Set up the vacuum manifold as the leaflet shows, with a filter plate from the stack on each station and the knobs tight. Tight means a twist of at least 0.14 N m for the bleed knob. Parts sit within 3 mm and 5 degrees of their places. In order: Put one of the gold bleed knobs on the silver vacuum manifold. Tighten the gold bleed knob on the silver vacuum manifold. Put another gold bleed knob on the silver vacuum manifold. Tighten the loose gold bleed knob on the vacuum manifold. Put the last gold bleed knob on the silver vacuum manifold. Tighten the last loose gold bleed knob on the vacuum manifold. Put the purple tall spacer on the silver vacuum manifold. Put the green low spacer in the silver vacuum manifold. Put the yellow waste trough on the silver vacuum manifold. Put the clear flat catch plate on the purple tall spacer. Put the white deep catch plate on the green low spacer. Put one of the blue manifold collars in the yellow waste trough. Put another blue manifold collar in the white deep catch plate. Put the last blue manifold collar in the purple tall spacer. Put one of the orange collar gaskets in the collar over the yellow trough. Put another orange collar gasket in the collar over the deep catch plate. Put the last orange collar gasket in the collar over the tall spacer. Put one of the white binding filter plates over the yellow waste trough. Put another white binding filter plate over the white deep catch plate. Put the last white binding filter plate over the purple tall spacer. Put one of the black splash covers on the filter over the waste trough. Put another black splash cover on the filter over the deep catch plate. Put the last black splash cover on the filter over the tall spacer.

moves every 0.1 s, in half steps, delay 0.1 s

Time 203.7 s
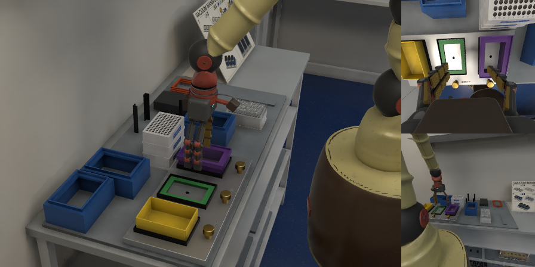C532 R507690534499600499530501595102e582544531

R547498612
R547500612
R546502614
R546502614
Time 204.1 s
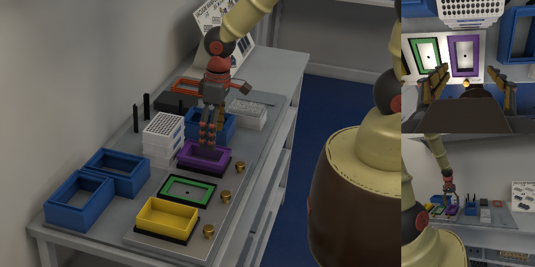C532 R517690556499600499530501595102e587543539

R544500613
R545496611
R546496609
R547498608
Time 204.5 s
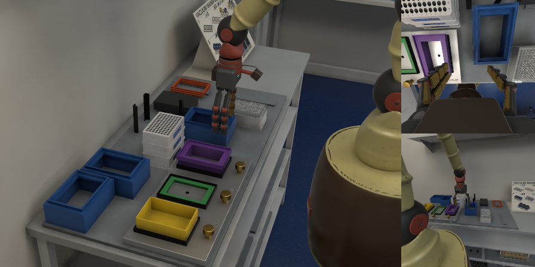C532 R526690579499600499530502595102e590543548

R546500609
R545500611
R541500606
R540502596
